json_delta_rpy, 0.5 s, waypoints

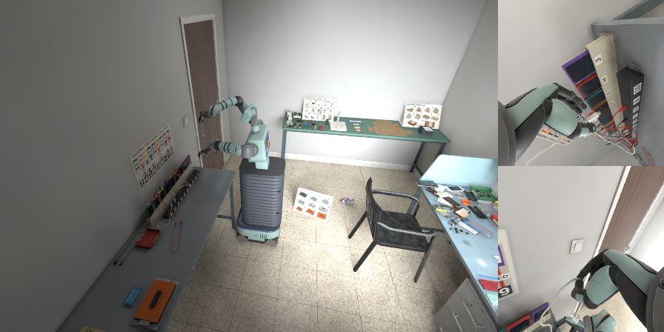R 534 30 1294, 52 18 -83, 47 -87 11, 0, tips 14 32 90, 16 43 92, 6 38 54. L 550 34 943, -4 95 -31, -100 -4 0, 28, tips 13 -19 104, 17 -60 106, 3 -60 106. Base. Camera -264 1880 2147, 16 -82 -55, -98 -19 -1

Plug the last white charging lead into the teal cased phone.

{"right": {"position": {"x": 0.0, "y": 0.4, "z": 0.0}, "thumb": {"thumb_x": 1.5, "thumb_y": 3.8, "thumb_z": -1.4}, "index": {"index_x": 0.7, "index_y": -4.1, "index_z": -2.2}, "middle": {"middle_x": 0.0, "middle_y": 0.0, "middle_z": -0.1}}, "left": {"position": {"x": 0.4, "y": 13.2, "z": -8.5}, "rotation": {"roll": 0.0, "pitch": 0.1, "yaw": -2.0}, "grip": 0.23, "thumb": {"thumb_x": -0.4, "thumb_y": -3.1, "thumb_z": -0.3}, "index": {"index_x": 1.0, "index_y": 3.8, "index_z": -0.5}, "middle": {"middle_x": 0.0, "middle_y": 3.8, "middle_z": -0.5}}, "base": {"forward": 0.0, "left": -0.1, "turn_left": 0.0}}
